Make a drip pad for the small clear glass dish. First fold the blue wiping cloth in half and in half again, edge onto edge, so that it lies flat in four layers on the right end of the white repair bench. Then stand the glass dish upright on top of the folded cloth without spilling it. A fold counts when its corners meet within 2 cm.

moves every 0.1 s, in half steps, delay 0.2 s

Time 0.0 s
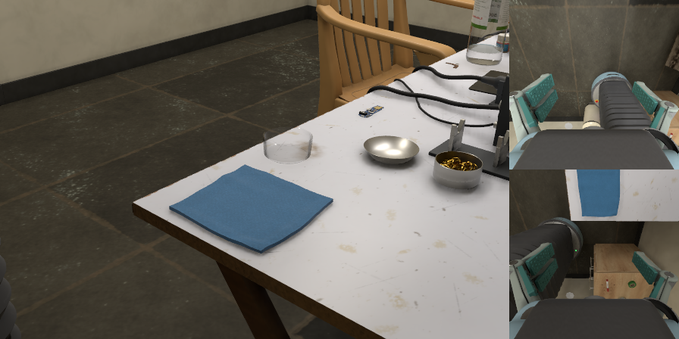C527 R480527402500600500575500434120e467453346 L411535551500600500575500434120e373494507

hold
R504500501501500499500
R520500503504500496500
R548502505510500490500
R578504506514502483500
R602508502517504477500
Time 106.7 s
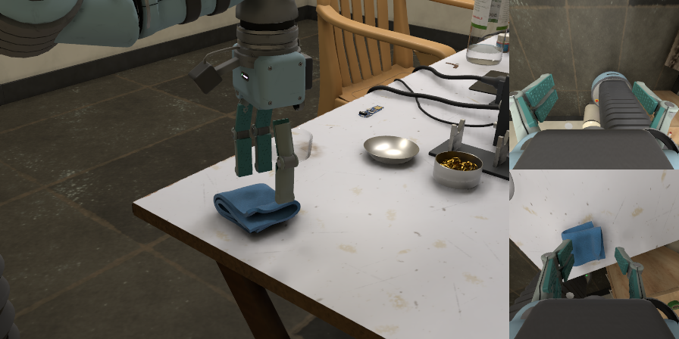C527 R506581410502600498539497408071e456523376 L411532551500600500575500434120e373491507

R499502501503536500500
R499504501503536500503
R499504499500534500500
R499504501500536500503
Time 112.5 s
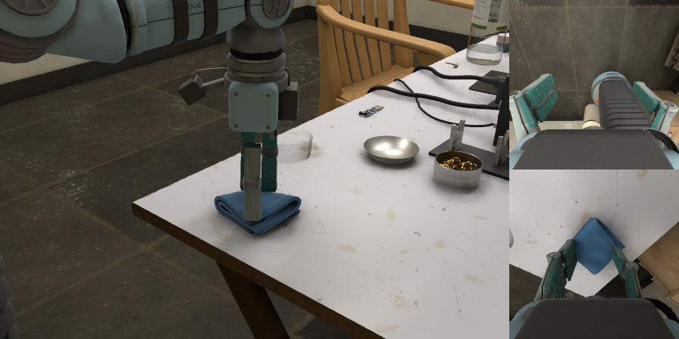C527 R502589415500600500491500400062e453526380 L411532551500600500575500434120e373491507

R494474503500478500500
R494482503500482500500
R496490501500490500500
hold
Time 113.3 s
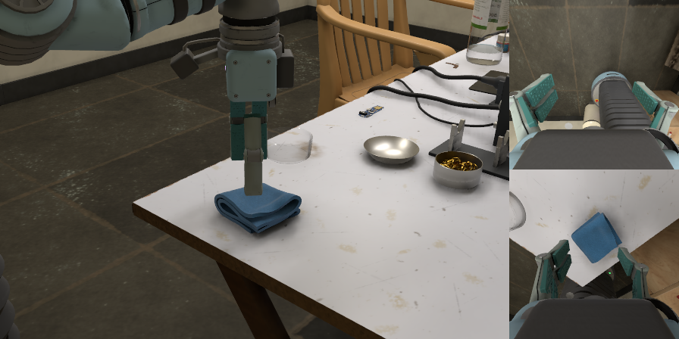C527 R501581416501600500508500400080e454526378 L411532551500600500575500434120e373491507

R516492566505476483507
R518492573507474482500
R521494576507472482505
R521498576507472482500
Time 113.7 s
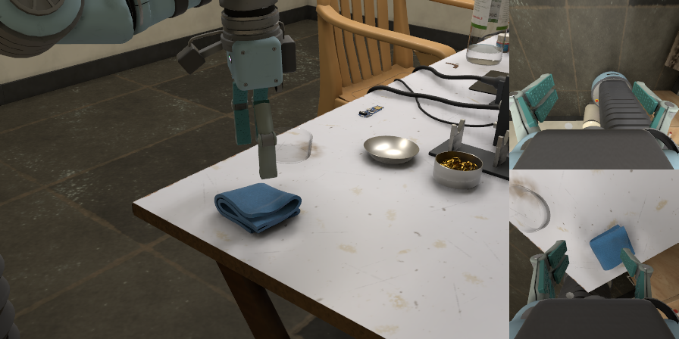C527 R504580427509600503522501402090e453527386 L411532551500600500575500434120e373491507

R521500576508472480504
R518502573508474480500
R516502569507476482500
R513502555507480484500
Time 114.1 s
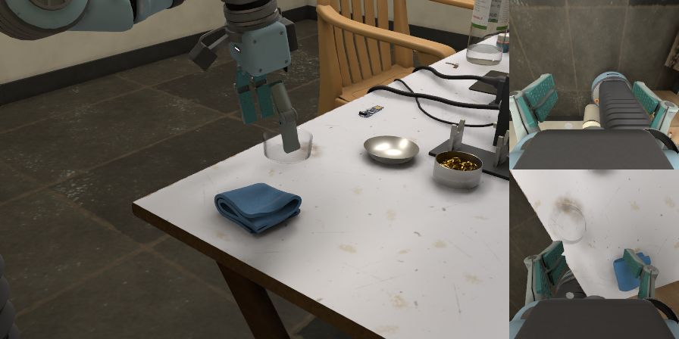C527 R508580443520597511542502409098e451527398 L411532551500600500575500434120e373491507

R510502538506486489500
R506500520504492493500
hold
R500500500501500499500
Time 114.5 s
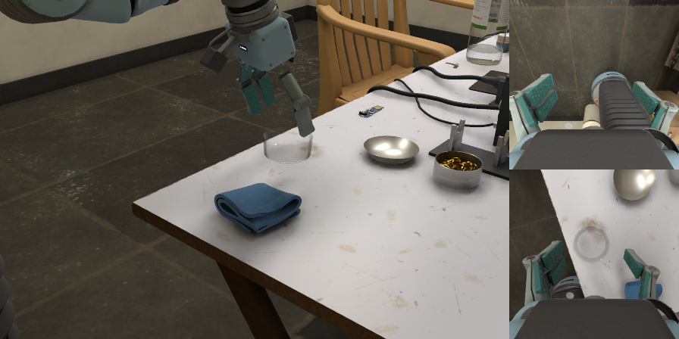C527 R512580455528594518555500417099e450525406 L411532551500600500575500434120e373491507

hold
R499504501
R501522504
R506542506
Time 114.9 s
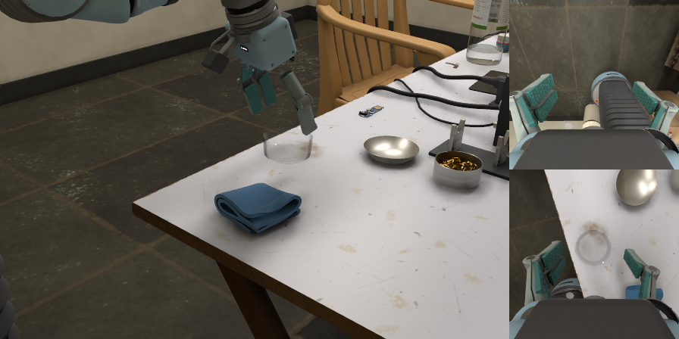C527 R512580456529594519556500417099e450525406 L411532551500600500575500434120e373491507

R509544506
R509534506500500500460
R507518504501500499460
R503504500500500497460
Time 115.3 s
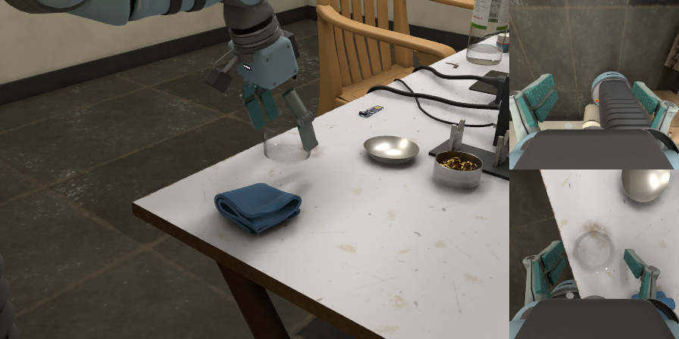C527 R513588457528594519556500417099e451523409 L411532551500600500575500434120e373491507

R500498500499500499467
R499500499500500500500
R500500500
hold
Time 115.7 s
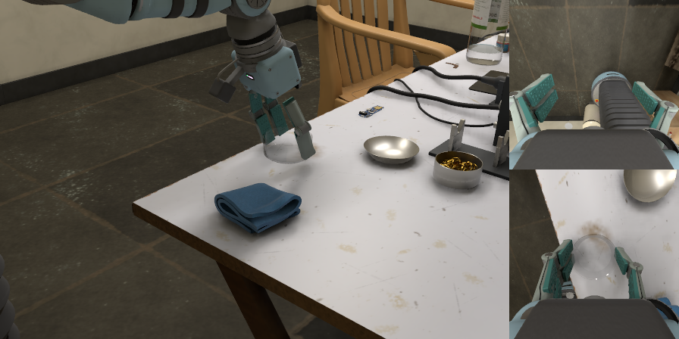C527 R514590458529594519556499417070e451522411 L411532551500600500575500434120e373491507

hold
hold
R500484500
R499468499
R499462496
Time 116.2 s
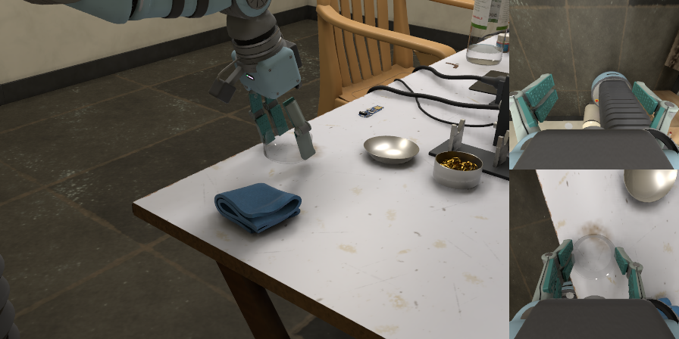C527 R514590458529594519556500417069e451522410 L411532551500600500575500434120e373491507

R498464490
R496470484
R494478480
R497488486
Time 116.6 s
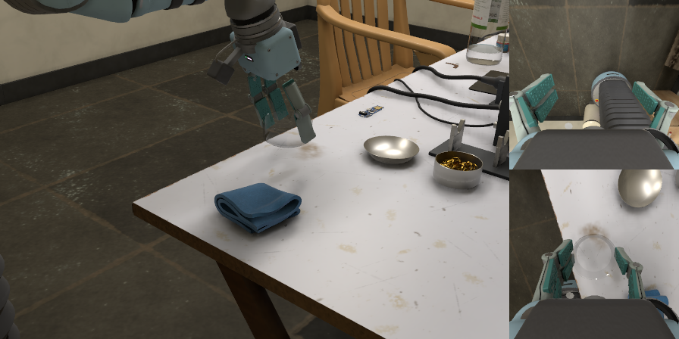C527 R513583457529594519556500417069e451524407 L411532551500600500575500434120e373491507

hold
hold
hold
R496498482
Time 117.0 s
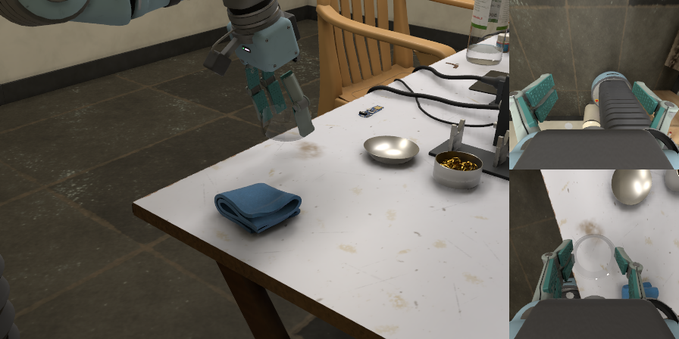C527 R513580454529594519556500417069e450526404 L411532551500600500575500434120e373491507

R490498459
R484500439
R482502427
R481502420
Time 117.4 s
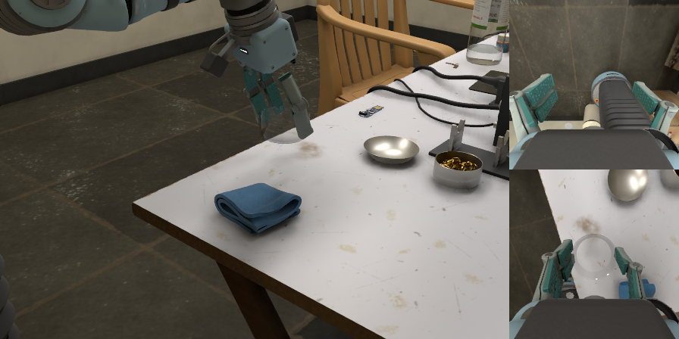C527 R512580450529594519556500417069e449528399 L411532551500600500575500434120e373491507

R482502421
R481502422
R479502421
R481506425
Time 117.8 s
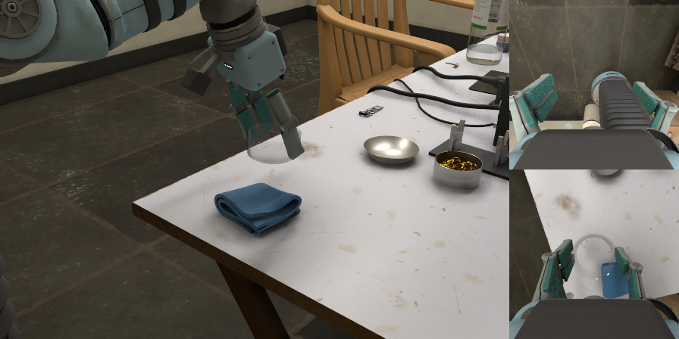C527 R508580434530593520556500417069e447531381 L411532550500600500575500434120e373491507

R484510431
R488518455
R494524477
R499526493
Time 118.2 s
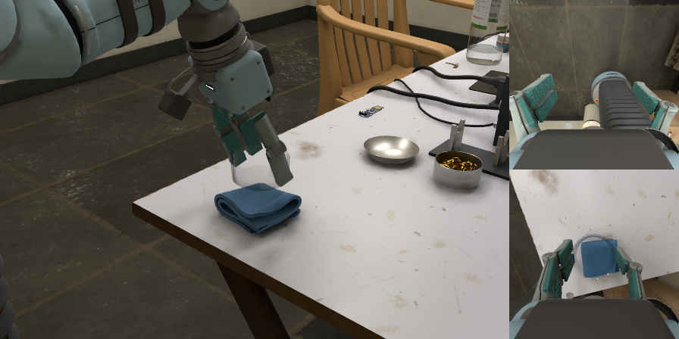C527 R504581418529594519556500417069e446527362 L411532550500600500575500434120e373491507

R500520500
R499510501
hold
hold
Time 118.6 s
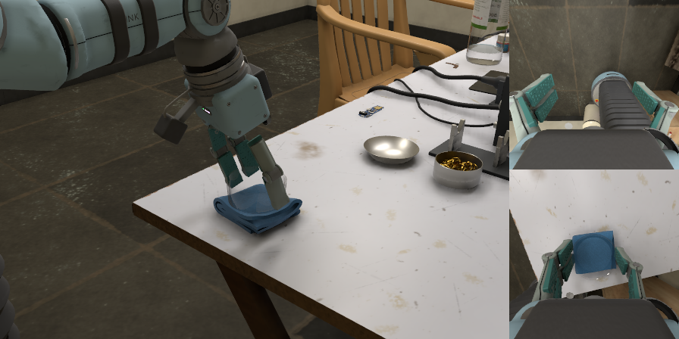C527 R503586415529594519556500417069e445528361 L411532551500600500575500434120e373491507

hold
R500502500500500500527
hold
hold
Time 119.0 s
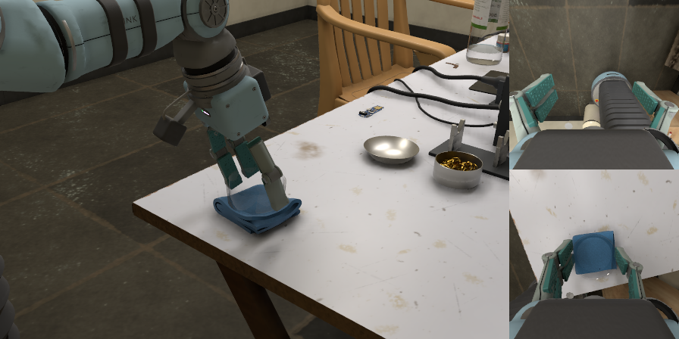C527 R503586415529594519556500417069e445528361 L411532550500600500575500434120e373491507

hold
R499496499
R496476496
R491454494
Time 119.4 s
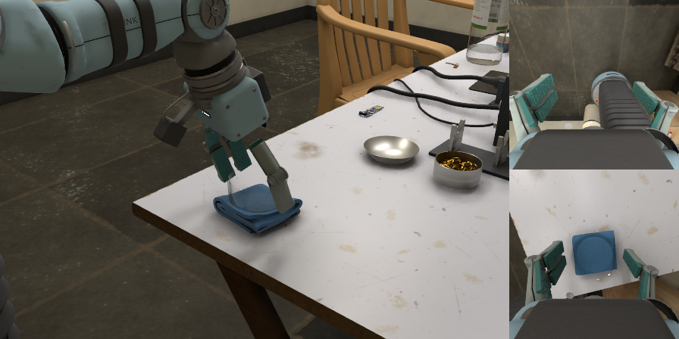C527 R503586415529594519556500417097e444528361 L411532551500600500575500434120e373491507

R489436492
R484430490
R486436492
R490450493
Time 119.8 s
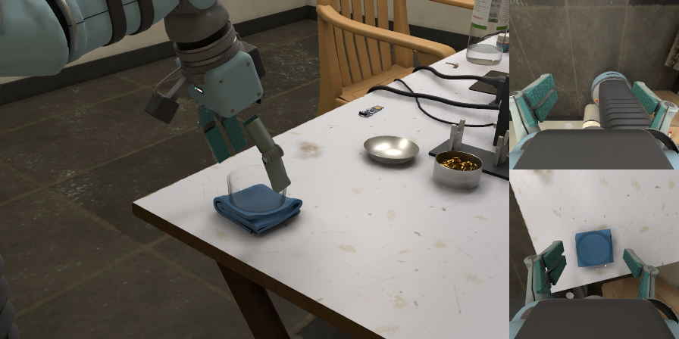C527 R501577414530594519556499417097e447524355 L411532551500600500575500434120e373491507

R496472496
R499492499
hold
hold
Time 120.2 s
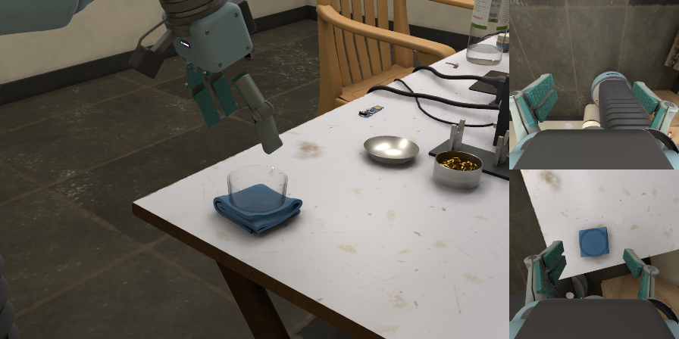C527 R499566412530594519556499417097e451516349 L411532551500600500575500434120e373491507

hold
hold
hold
hold
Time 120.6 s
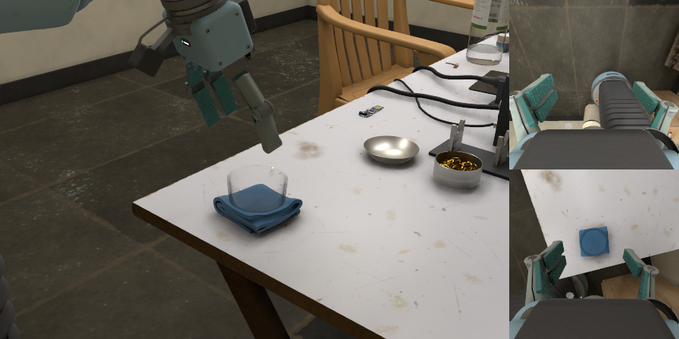C527 R499567412529594519556500417097e451516349 L411532551500600500575500434120e373491507

hold
hold
hold
hold
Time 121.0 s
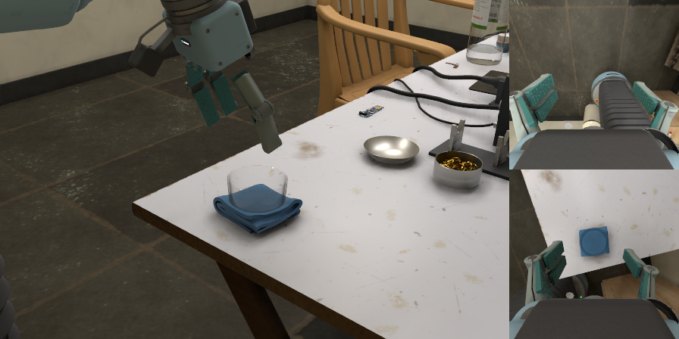C527 R499566412529594519556500417097e451516349 L411532551500600500575500434120e373491507

done
